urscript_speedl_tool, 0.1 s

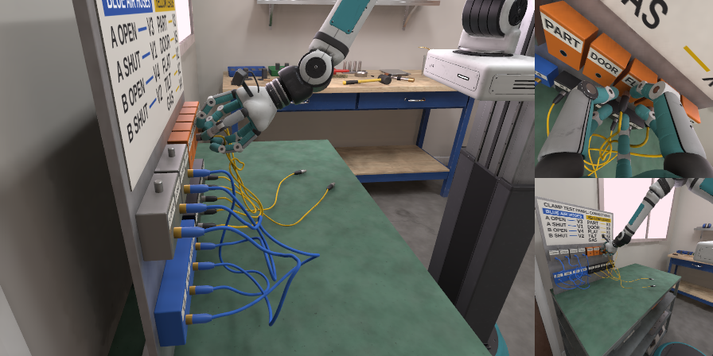R -118 243 695, -86 50 -10, 5 27 96, 38, tips 0 -27 146, 27 -9 147, 16 22 146, -16 22 147, -26 -9 147. Base. Camera 520, 0 45 90, 100 -1 0

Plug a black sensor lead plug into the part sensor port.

speedl(in_tool([0.007, 0.000, -0.052, 0.00, 0.00, 0.00]), a=5)
rq_move(186)
set_thumb([0.000, -0.029, 0.000])
set_index([0.028, -0.012, 0.000])
set_middle([0.014, 0.025, 0.000])
set_ring([-0.014, 0.025, 0.000])
set_little([-0.025, -0.009, 0.000])
set_base([0.000, 0.000, 0.00])
